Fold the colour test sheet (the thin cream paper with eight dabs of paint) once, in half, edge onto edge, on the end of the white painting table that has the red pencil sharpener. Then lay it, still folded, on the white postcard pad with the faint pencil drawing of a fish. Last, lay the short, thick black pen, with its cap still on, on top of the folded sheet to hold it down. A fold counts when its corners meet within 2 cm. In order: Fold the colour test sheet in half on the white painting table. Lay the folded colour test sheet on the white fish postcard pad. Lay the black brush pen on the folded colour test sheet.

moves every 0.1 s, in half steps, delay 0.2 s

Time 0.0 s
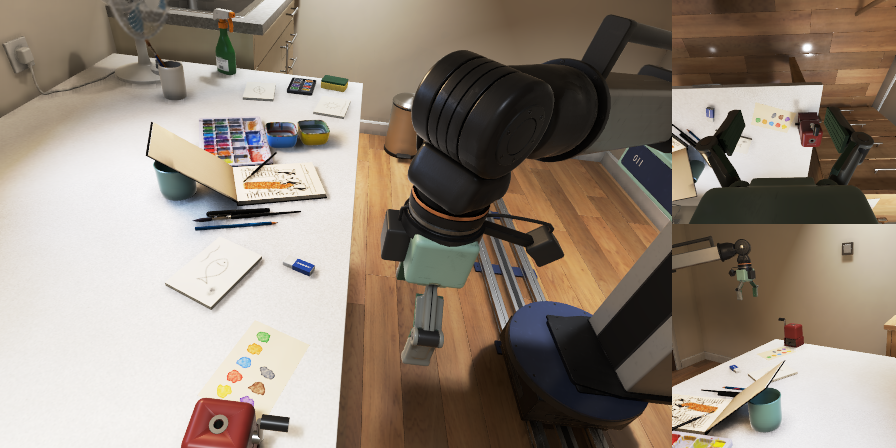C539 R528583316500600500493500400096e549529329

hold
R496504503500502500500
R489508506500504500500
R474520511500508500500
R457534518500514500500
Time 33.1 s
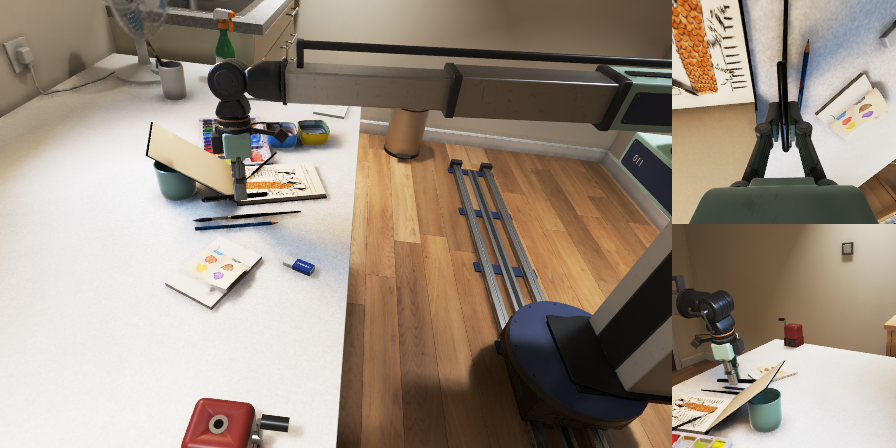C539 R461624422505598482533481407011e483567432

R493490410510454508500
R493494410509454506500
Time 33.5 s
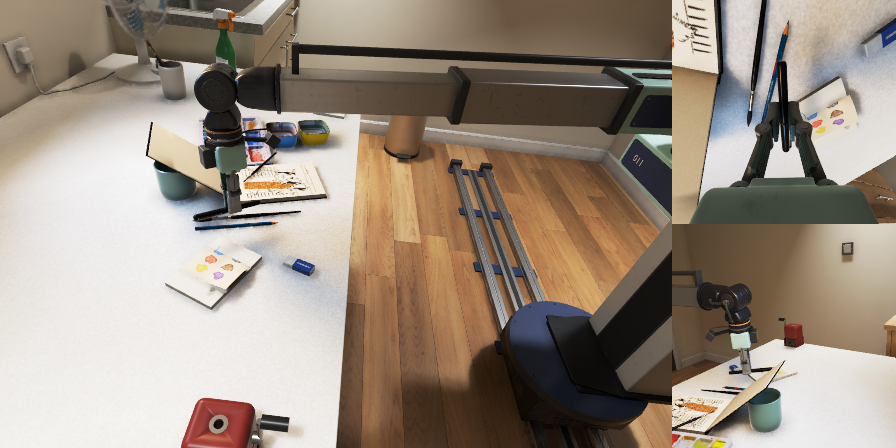C539 R460621408505599489556488418011e482564416

R494504412510454508500
R495506418508458509500
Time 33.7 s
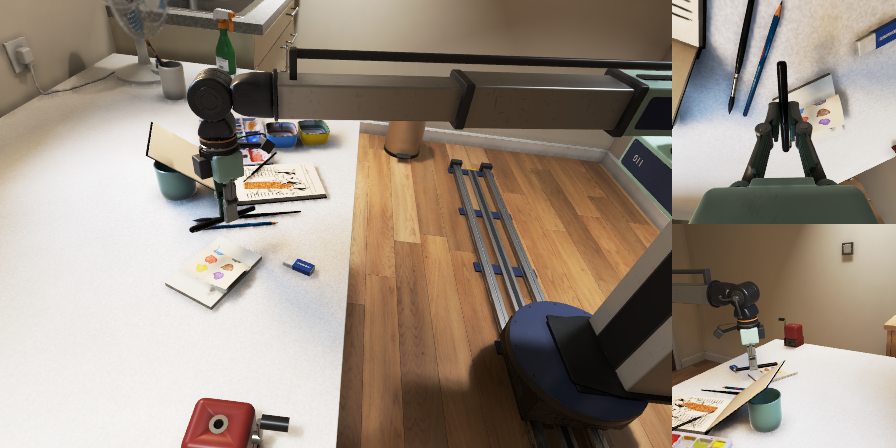C539 R459621400505600492567491426011e481564407

R495506428507464507500
R496504446505472505500
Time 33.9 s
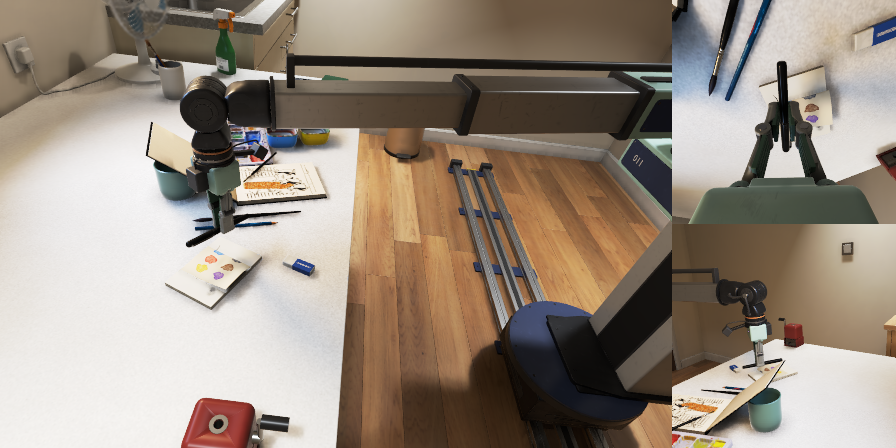C539 R458621392503600496576495436011e481564398

R497502462505480503500
R498502480
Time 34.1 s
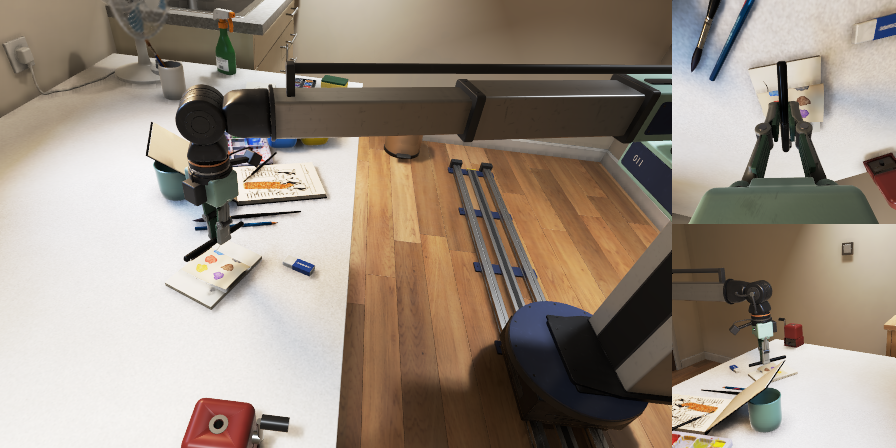C539 R458622386501600498583498445011e482564391

hold
hold
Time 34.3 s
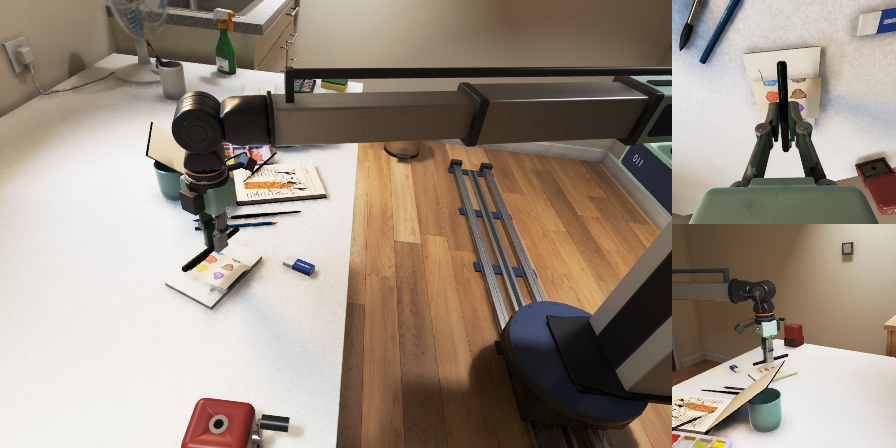C539 R458622382500600500587500451011e482565387

hold
hold
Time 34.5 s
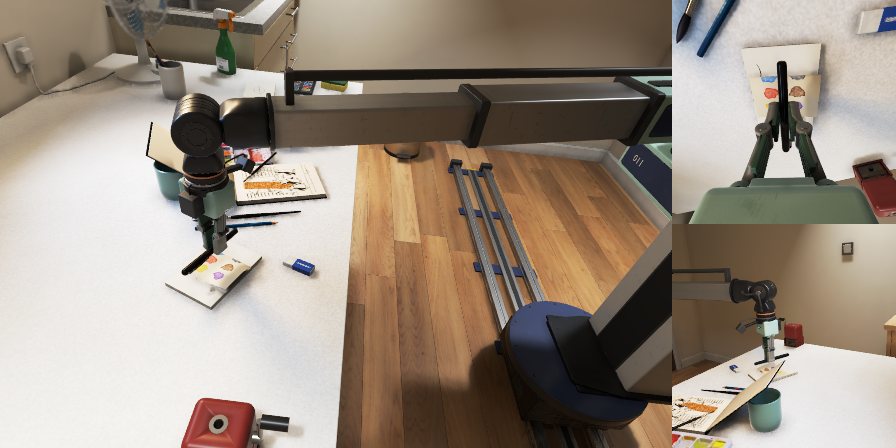C539 R458622381500600500588500452011e482565386

R500508500
R500516500
R500530500
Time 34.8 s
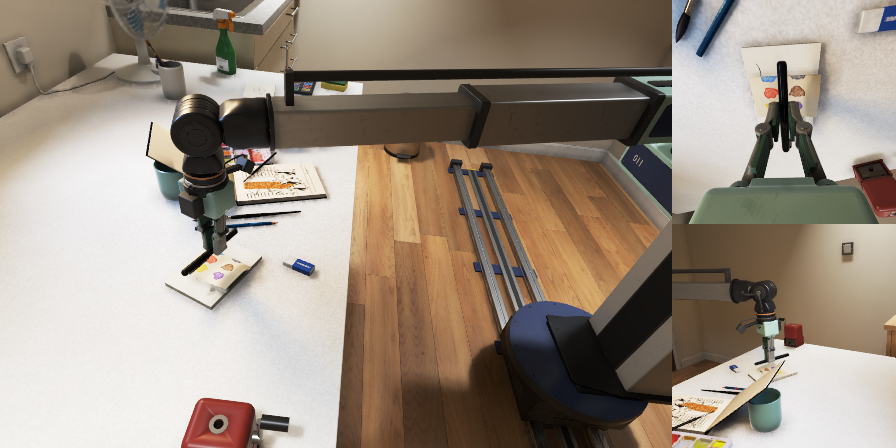C539 R458622381500600500588500452011e482565386

R500538500
R500536500
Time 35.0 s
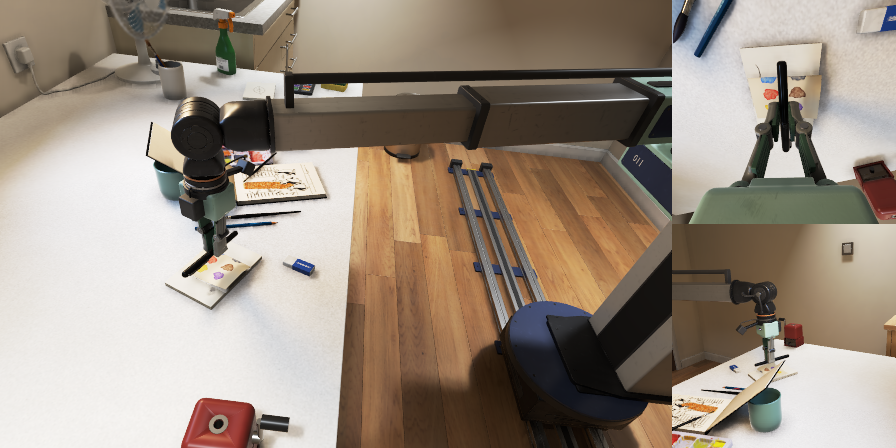C539 R458624381500600500588500452011e482566386

R500530500
R500524500
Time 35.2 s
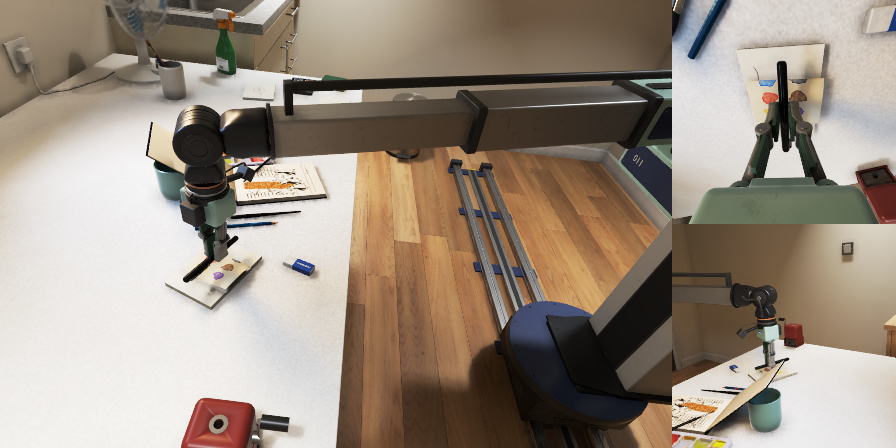C539 R458627381500600500588500452011e482568386

R500520500
R500516500
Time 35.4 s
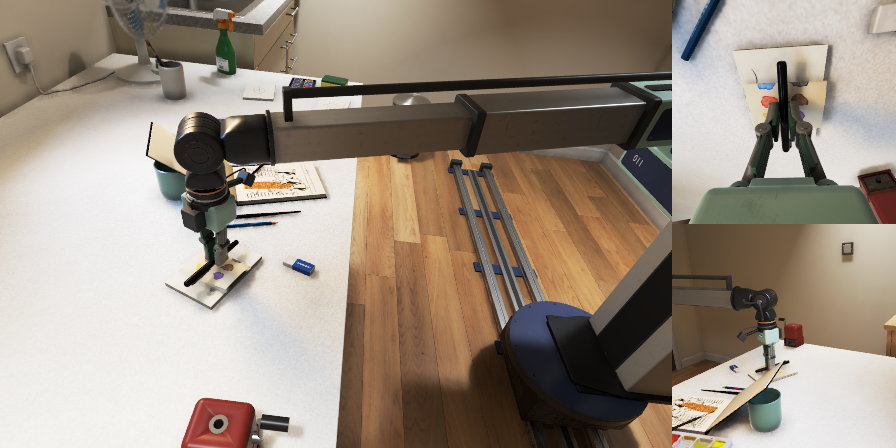C539 R458630381500600500588500452011e482571386

R500512500
hold
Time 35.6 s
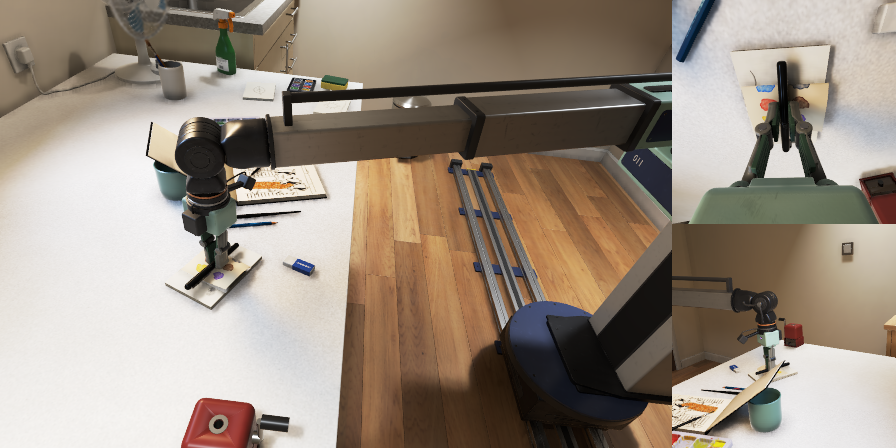C539 R457632381500600500588500452011e482573386

hold
hold
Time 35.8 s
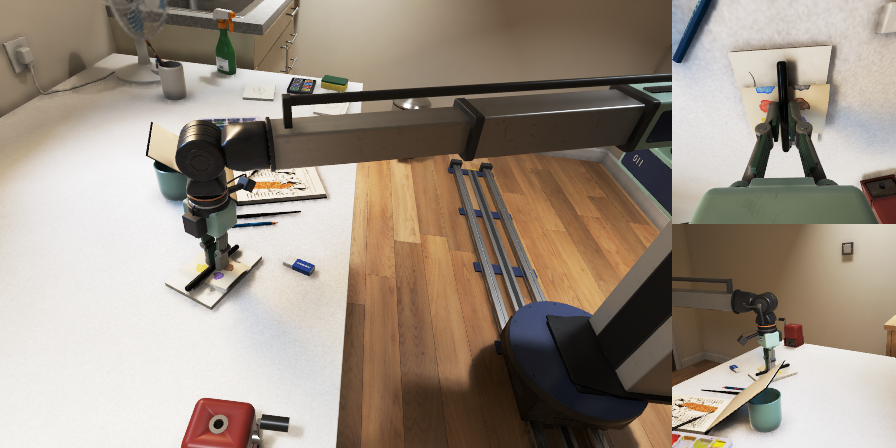C539 R458633381500600500588500452011e482574386

hold
R500500500500500500510
R500500500500500500507
hold
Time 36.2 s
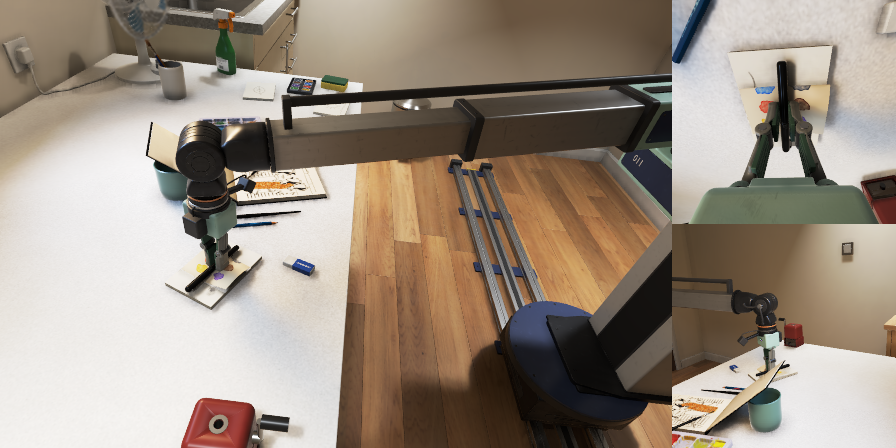C539 R458633381500600500588500452011e482574386

hold
R500498500500500500504
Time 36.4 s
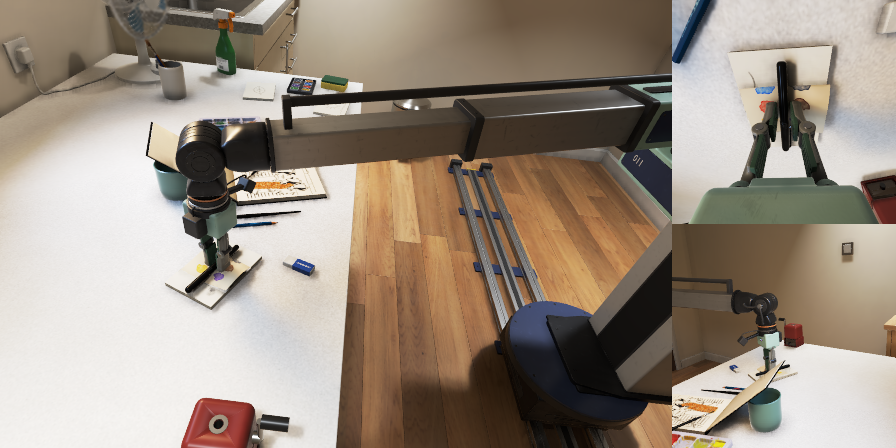C539 R458633381500600500588500452021e482574386

R500496500
R500492500
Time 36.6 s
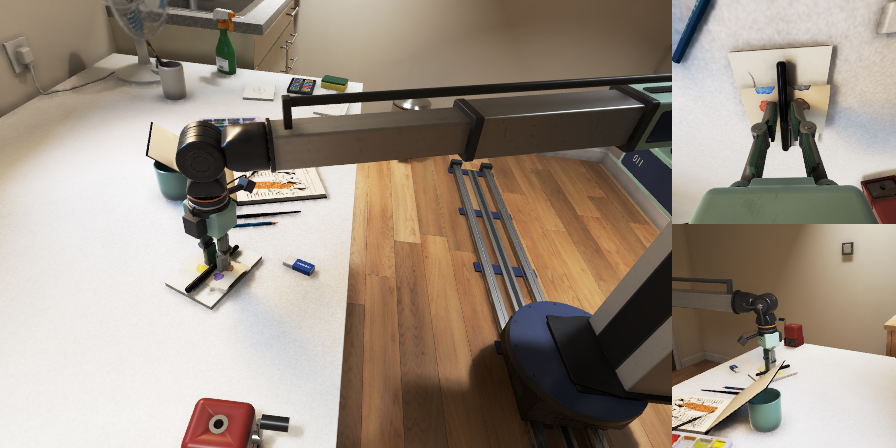C539 R458633381500600500588500452018e482574386

R500486500
R502476500
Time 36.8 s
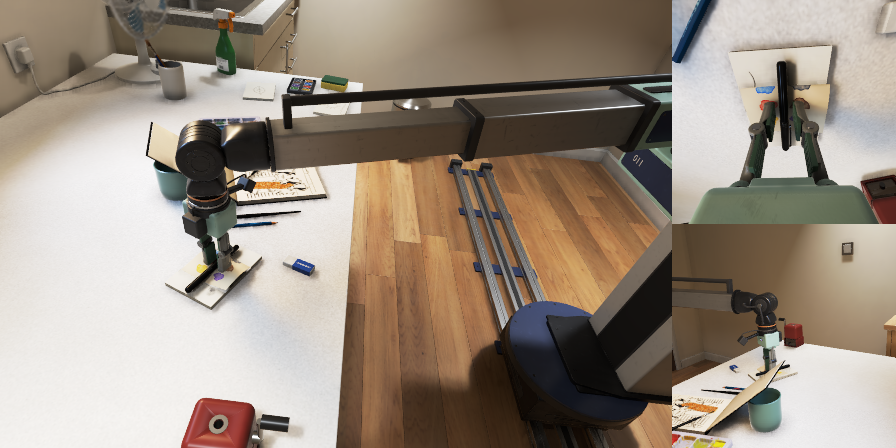C539 R457632381500600500588500452022e482574386

R504460501
R513444502500500500518
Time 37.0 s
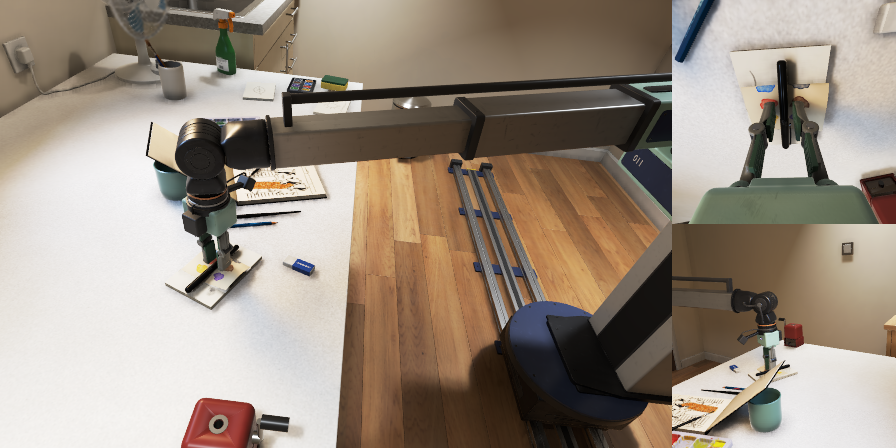C539 R457631381500600500588500452022e482573386

R523430506
R540420507500500500532
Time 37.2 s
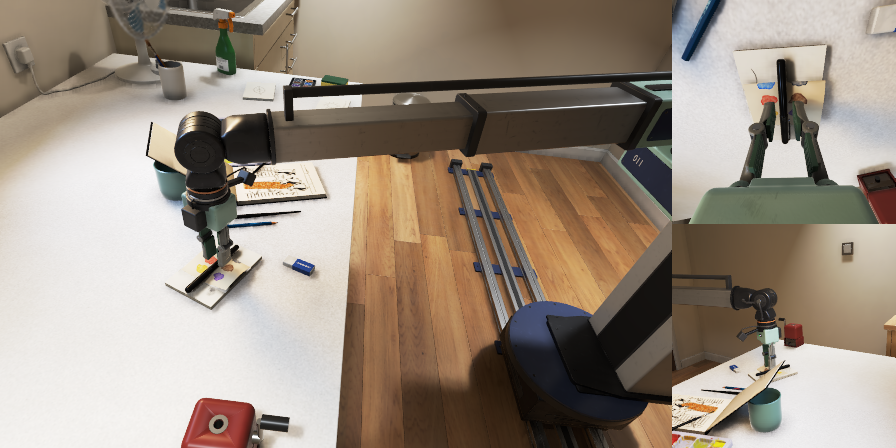C539 R458628381500600500588500452025e482571386

R553412511
R561410513500500500536
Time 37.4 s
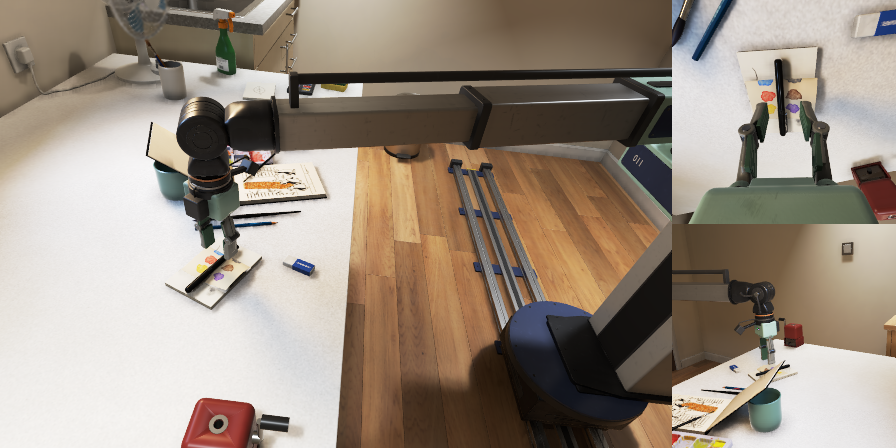C539 R460622381500600500588500452043e484566386

R563410513
R557424512500500500520
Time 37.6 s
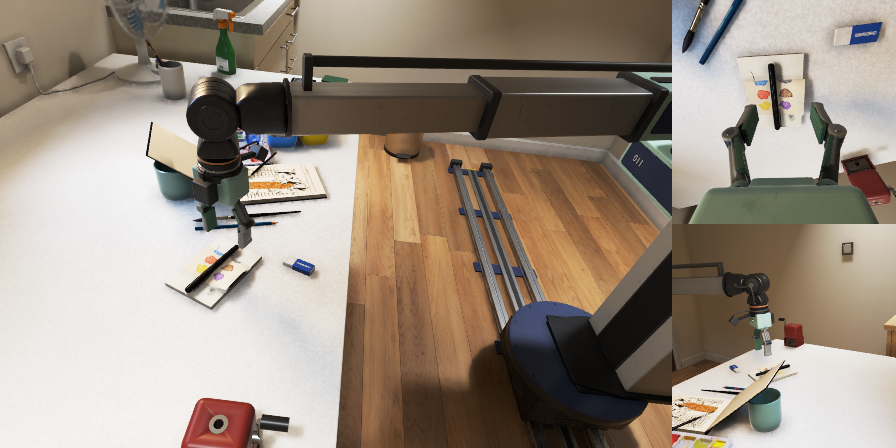C539 R465614382500600500588500452069e488559387

R542442508
R527464505
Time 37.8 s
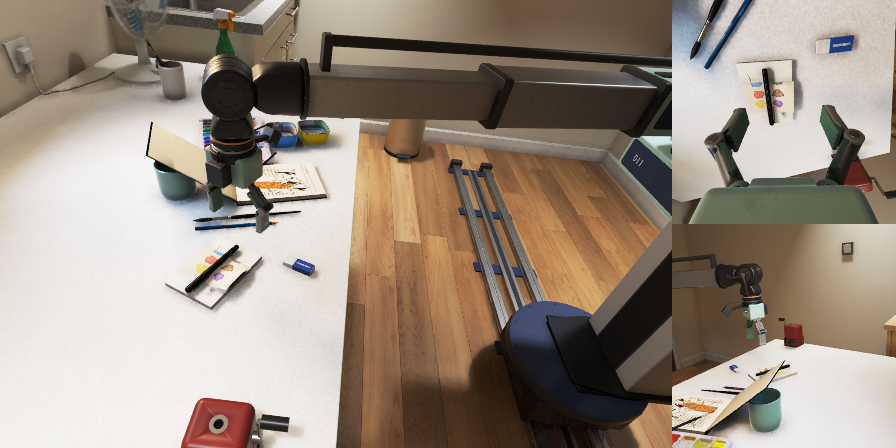C539 R470607383499600500588501452090e493552388

hold
hold
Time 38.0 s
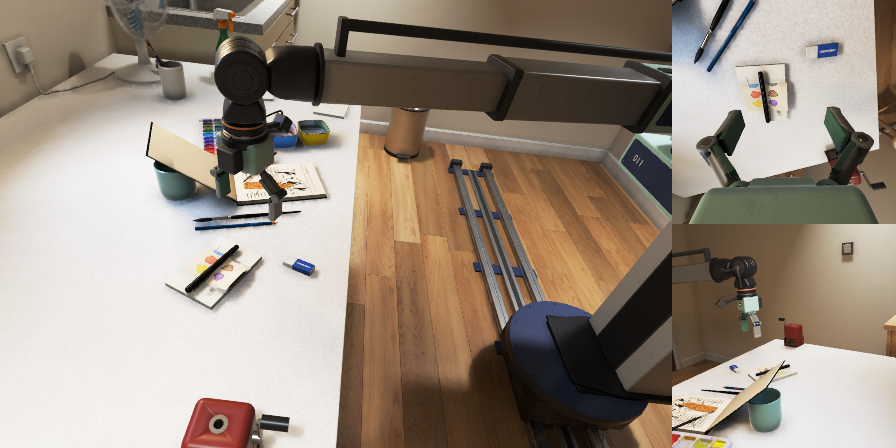C539 R474602384499600500588501452096e498547389

hold
hold
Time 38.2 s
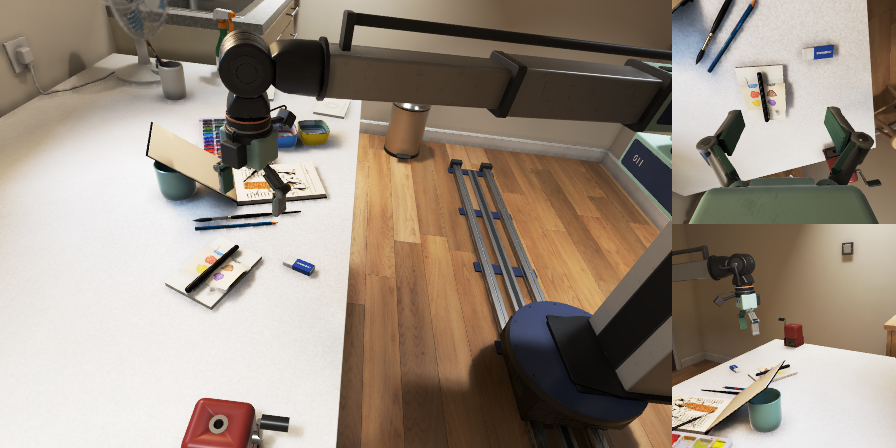C539 R475600384499600500588501452096e499545389

hold
hold
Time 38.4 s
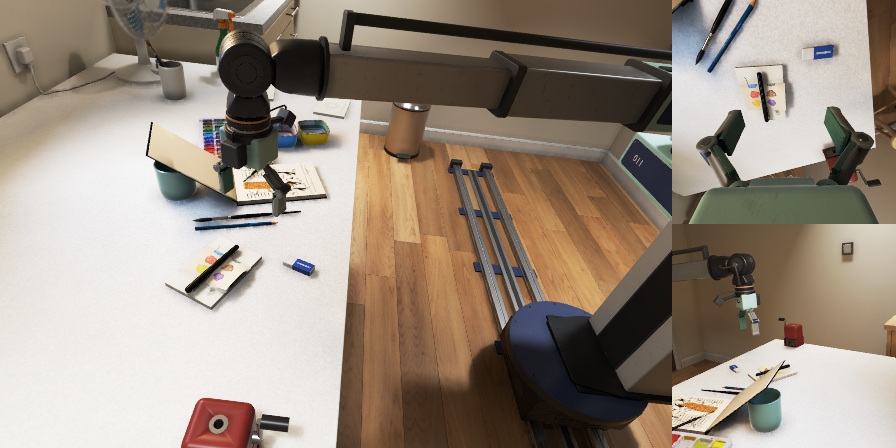C539 R475600384500600500588501452096e499545389

hold
hold
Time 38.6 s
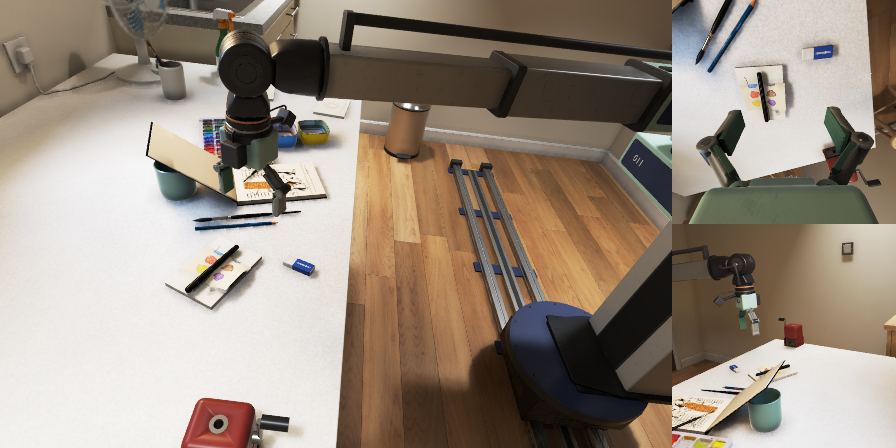C539 R475600384500600500588500452096e499545389

hold
hold
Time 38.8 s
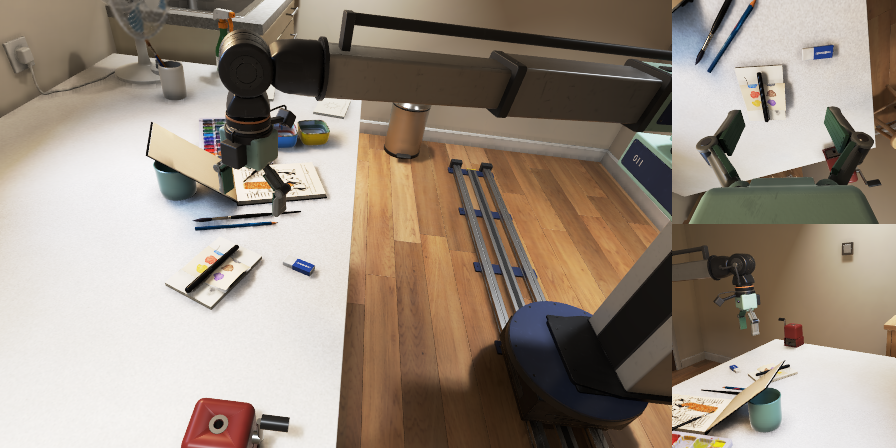C539 R475600384500600500588500452096e499545389

hold
hold
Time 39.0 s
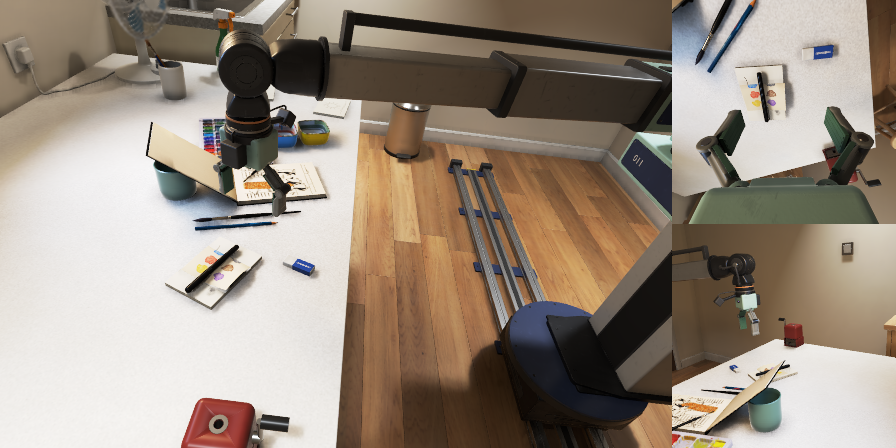C539 R475600384500600500588500452096e499545389

done
